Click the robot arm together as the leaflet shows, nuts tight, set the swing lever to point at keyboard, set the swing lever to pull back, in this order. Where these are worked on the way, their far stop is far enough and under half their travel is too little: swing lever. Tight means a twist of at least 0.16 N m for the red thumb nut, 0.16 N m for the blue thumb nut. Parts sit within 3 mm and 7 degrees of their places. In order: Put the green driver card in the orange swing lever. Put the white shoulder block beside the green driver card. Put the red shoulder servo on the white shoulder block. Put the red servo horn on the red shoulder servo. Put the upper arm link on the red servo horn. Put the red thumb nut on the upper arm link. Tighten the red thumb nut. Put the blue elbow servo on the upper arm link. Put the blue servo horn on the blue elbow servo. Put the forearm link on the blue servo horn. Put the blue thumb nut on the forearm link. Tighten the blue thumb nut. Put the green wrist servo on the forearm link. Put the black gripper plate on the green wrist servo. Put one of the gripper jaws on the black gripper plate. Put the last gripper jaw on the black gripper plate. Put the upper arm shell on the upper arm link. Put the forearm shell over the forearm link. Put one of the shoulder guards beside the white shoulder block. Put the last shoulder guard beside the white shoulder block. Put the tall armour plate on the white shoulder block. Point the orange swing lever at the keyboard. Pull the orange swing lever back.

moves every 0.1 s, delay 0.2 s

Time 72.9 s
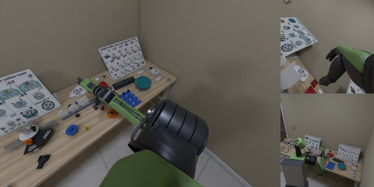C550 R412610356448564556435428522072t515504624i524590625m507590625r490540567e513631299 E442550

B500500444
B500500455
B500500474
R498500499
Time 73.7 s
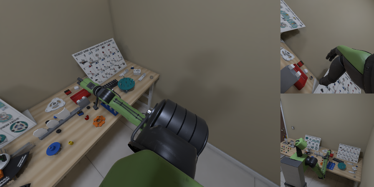C550 R412610356448564556435428522072t515504624i524590625m507590625r490540567e513631299 E442550

R500491500
R499484502500501499500
R498486515498504496500
R497495530495507492500
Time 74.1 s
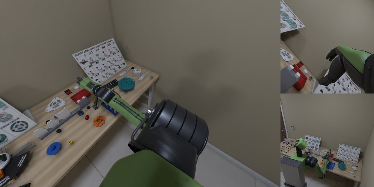C550 R412607356448564557435428522072t515504624i524590625m507590625r490540567e512631300 E442550

R499503541493509490500
R501507545492510490500
R505507545492511490500
R509504543492512491500
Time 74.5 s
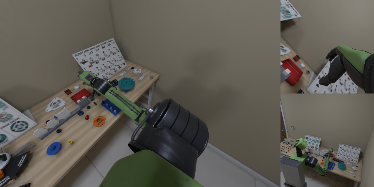C550 R412608371464575556429439536072t515504624i524590625m507590625r490540567e504625310 E442550

R512501542491512491500
R514500541491512492500
R516498538492512493500
R517497533492511494500
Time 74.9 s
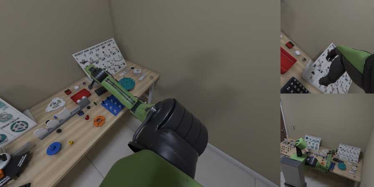C550 R417609388483585550430454555072t515504624i524590625m507590625r490540567e498616321 E442550

R512496520495507496500
hold
R502500500
hold
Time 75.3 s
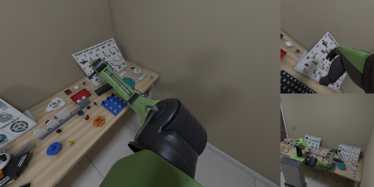C550 R422609397493589545434462565072t515504624i524590625m507590625r490540567e496610326 E442550

hold
hold
B503500495
B513500482
R500500501 B527499463
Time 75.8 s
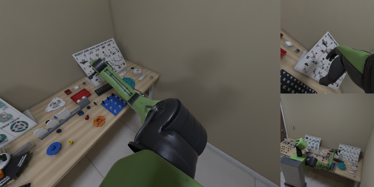C550 R422609397493589545434462565072t515504624i524590625m507590625r490540567e496610326 E442550

R499502503 B540498447
R499503503499501500500 B547497438
B549497437
R501500500500500500500 B544498442
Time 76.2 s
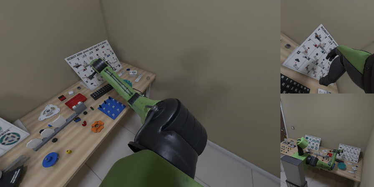C550 R422608398493589545434462565072t515504624i524590625m507590625r490540567e497610328 E442550

B535499454
B523499469
R500498498 B510500486
B501500494
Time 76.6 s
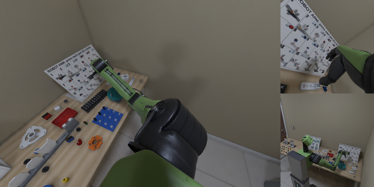C550 R423609397494589545435462566072t515504624i524590625m507590625r490540567e497610326 E442550

B498500495
hold
hold
hold
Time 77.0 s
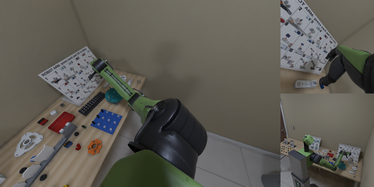C550 R422608397493589545435462566072t515504624i524590625m507590625r490540567e496610326 E442550

R499500499
hold
hold
hold
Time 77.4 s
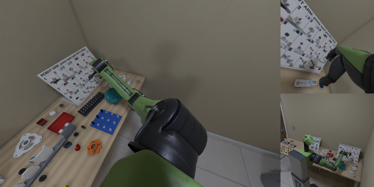C550 R422609397493589545435462566072t515504624i524590625m507590625r490540567e496610326 E442550

hold
R500502500
R500505500e500505500
R500505500
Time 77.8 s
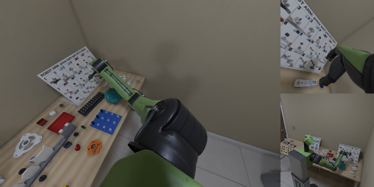C550 R422609397493589545434462565072t515504624i524590625m507590625r490540567e496610326 E442550

hold
hold
R500500499
hold
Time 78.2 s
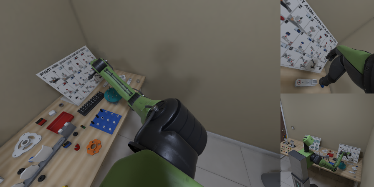C550 R422609397493589545435462566072t515504624i524590625m507590625r490540567e496610326 E442550

hold
R507509511497504498500
R515519523493509497500
R523526532490512496500
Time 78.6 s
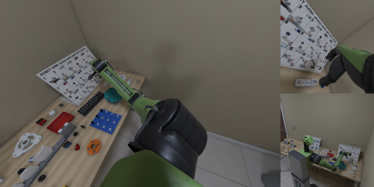C550 R423610399495590543435464567072t515504624i524590625m507590625r490540567e496610327 E442550

R527528534489514496500
R531528532489515496500
R534526530489515496500
R537526526490515496500
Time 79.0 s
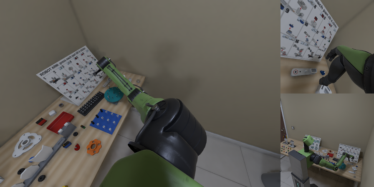C550 R434622411507596529448479583072t515504624i524590625m507590625r490540567e496604332 E442550

R539525523490516496500
R538523519491515497500
R534520515492513498500
R523520508494509498500
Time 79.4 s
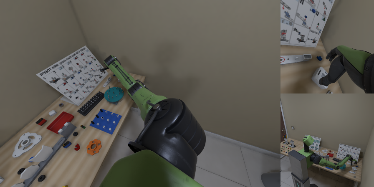C550 R450633421517598511468495594072t515504624i524590625m507590625r490540567e497598337 E442550

R513517504497505499500
R505511500
hold
hold
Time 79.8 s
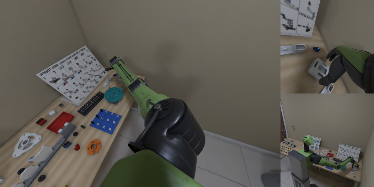C550 R456640423519598504476501597072t515504624i524590625m507590625r490540567e497596338 E442550

R500499500
R500500500
R500505501500500501500
R500510501501500501500
R500512501
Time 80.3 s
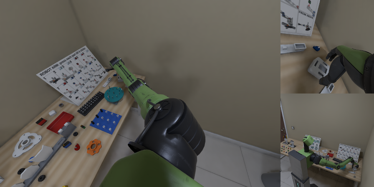C550 R456640423519598504476500597072t515504624i524590625m507590625r490540567e497596338 E442550

R500512500500500501500
R500512500
R500511499
R500507500
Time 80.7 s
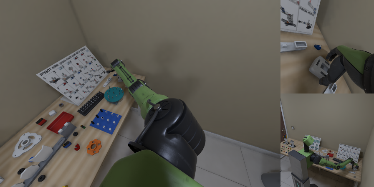C550 R456645423517598505476500597072t515504624i524590625m507590625r490540567e497597337 E442550

hold
R500500500
hold
Rt500505500i500495500m500495500
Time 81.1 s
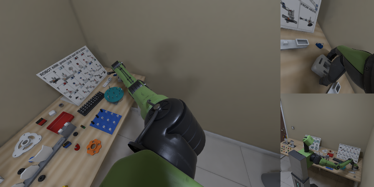C550 R457648423517598505476500597072t515504624i524590625m507590625r490540567e497598337 E442550

hold
Rt500505500i500495500m500495500
Rt500505500i500495500m500495500
Ri500495500m500495500
Rt500504500i500495500m500495500
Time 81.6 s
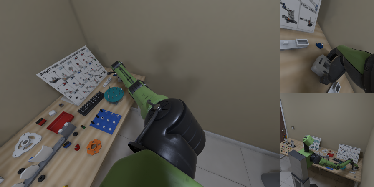C550 R457648423517598505476500597061t515509624i524584625m506585625r490540567e497598337 E442550

Rt500499500i500499500m500495500
Rt500504500i500499500m500499500r500500499
Rt500509500i500497500m500498500r500500497
Rt500514499i499495499m500497499
Rt500512499m500496499r500500497
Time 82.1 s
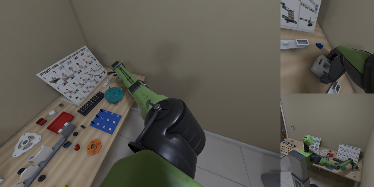C550 R457648423517598505476500597056t515510624i524581626m506581625r490540566e497598337 E442550

Rt501512499i499493500m500494499r500500497
Ri500493500r500500497
Rr500500497
Rr500501497
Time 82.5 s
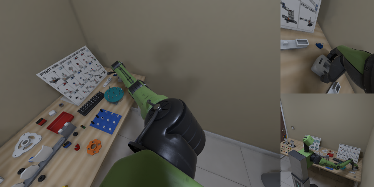C550 R457648423517598505476500597054t515512625i523581626m507581625r490540561e497598337 E442550

R499494500
R499483500r500501497
R497475501505499501500
R492473501511495504500
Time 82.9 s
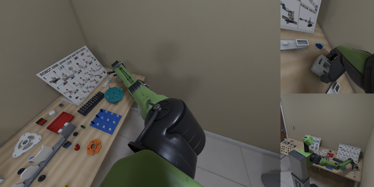C550 R456645423517598505476500597054t515512625i524581626m507581625r490541558e498597337 E442550

R488476497515492506500r500501499
R486478493516491507500
R484480488515490508500
R483479483515489508500
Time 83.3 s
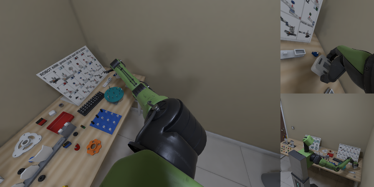C550 R452634423509597525468479592054t515512625i524581626m507581625r490542556e505604335 E442550

R482479477514488509500
R481479471513488509500
R481479465511487509500
R481479460510486509500
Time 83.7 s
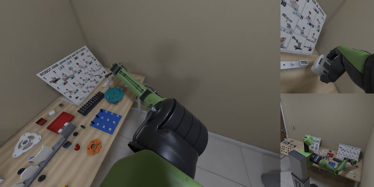C550 R444625415491590544458457580054t515512625i524581626m507581625r490543556e516610330 E442550

R483479455510486509500
R484479451508485510500
R486480449507485510500
R488482447506485509500
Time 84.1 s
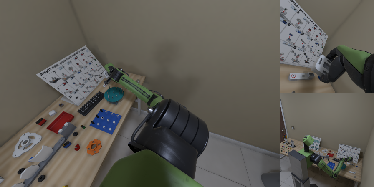C550 R437616397470580552450441563054t515512625i524581626m507581625r490543556e527614326 E442550

R490482447505485509500
R493483446504486509500
R496484448503486508500
R499485451502487507500
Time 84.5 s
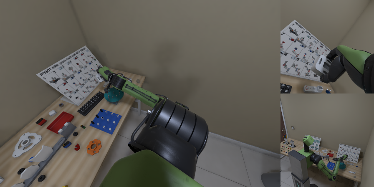C550 R432607376450571549447430547054t515512625i524581626m507581625r490543556e536616321 E442550

R500489464501491505500
R500495482
R500500495500498501500
hold
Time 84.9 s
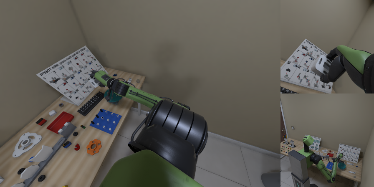C550 R431602361439566544447425538054t515512625i524581626m507581625r490543556e541617319 E442550

hold
hold
R500497500
R500491500e499492500
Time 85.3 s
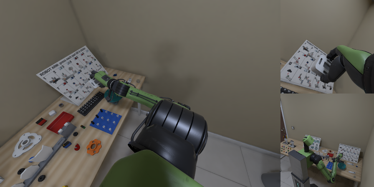C550 R431602360438565543446424538054t515512625i524581626m507581625r490543556e542617319 E442550

R500482500e499483500
R500477500e499478500
R500477500e499478500
R499481500e499481499
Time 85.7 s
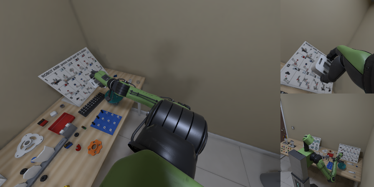C550 R431602360438565543447424538054t515512625i524581626m507581625r490543556e542616319 E442550

R500489500e499489499
R500497500
hold
hold
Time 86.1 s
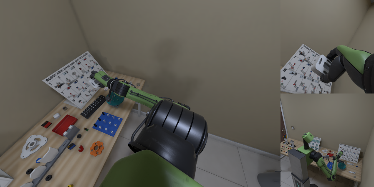C550 R431602360438566543446424538054t515512625i524581626m507581625r490543556e542617319 E442550

hold
B500500502
B500500511
B500500527
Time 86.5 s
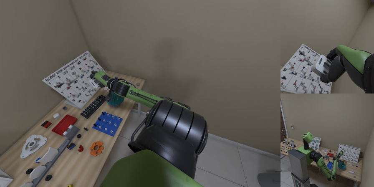C550 R431602360438565543447424538054t515512625i524581626m507581625r490543556e542617319 E442550

R499500499 B500500545
R498500499 B500500558
R498500499 B500500567
B500500570
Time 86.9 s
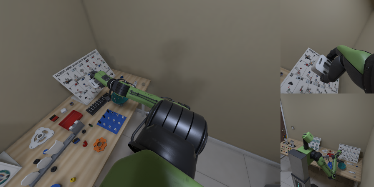C550 R431602360438565543447424538054t515512625i524581626m507581625r490543556e542617319 E442550

B500500570
B500500563
B500500552
B500500537
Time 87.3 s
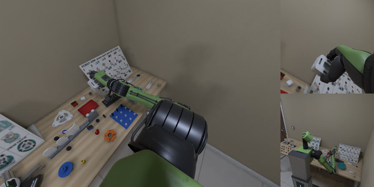C550 R431602360438565543447424538054t515512625i524581626m507581625r490543556e541617318 E442550

B500500519
R501499500t502512499m499494499r500501500 B500500508
R502499501 B501500508
B501500517
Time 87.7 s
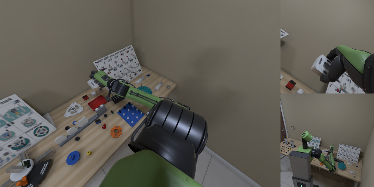C550 R431602360438565543447424538054t515512625i524581626m507581625r490543556e541617319 E442550

B502500527
R498500499 B503500537
B504500545
R498500499 B504500553
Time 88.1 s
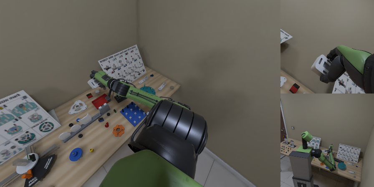C550 R431602361438565543447424538054t516512625i524581626m506580625r490544556e542617319 E442550

B504500559
B505500566
Rt500512499 B505500572
R499500499 B506500577
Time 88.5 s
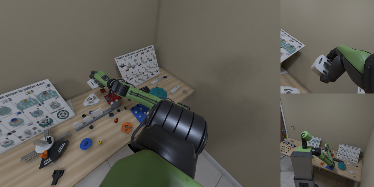C550 R430602360438565543447424538054t516512625i524581626m506580625r490544556e541617318 E442550

B506501580
B506501583
B506501586
B506501586
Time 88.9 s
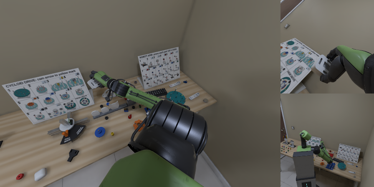C550 R430602360438565543447424538054t516512625i524581626m506580625r490544556e541617318 E442550

B507501586
Rt499512499 B507501584
B506501582
B505501578
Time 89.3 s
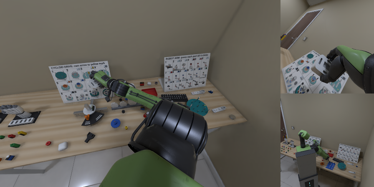C550 R430602360438565543447424538054t516512625i524581626m506580625r490544556e541617318 E442550

B505501575
B505501570
B505500562
B504500555
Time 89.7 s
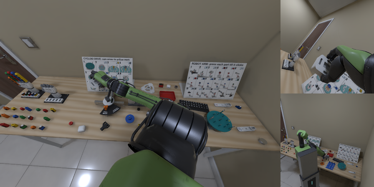C550 R430602360438565543447424538054t515512625i524580626m506580625r490544556e541617318 E442550

R501499500 B504500549
B503500541
B502500532
B501500523
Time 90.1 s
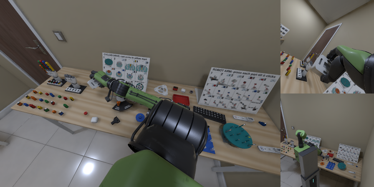C550 R431602360438565543447424538054t515512625i524580626m506580625r490544556e541617318 E442550

R501499500 B501500514
R502499501
hold
hold
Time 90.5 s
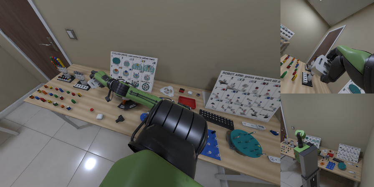C550 R431602361438565543447424538054t515512625i524580626m506580625r490544556e542617319 E442550

hold
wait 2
R500498500
R500494500e500494500
R500491500e500491500
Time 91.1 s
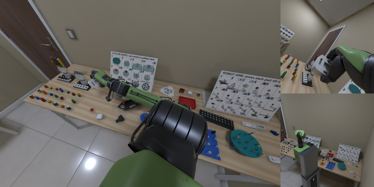C550 R431602361438565543447424538054t515512625i524580626m506580625r490544556e542616319 E442550

Rt502512499m500494499
R500499499
hold
R500499500
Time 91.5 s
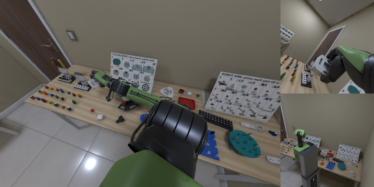C550 R431602361438565543446424538054t515512625i524580626m506580625r490544556e542616319 E442550

hold
R500500501
R507507508504497497500
R514516517509493494500
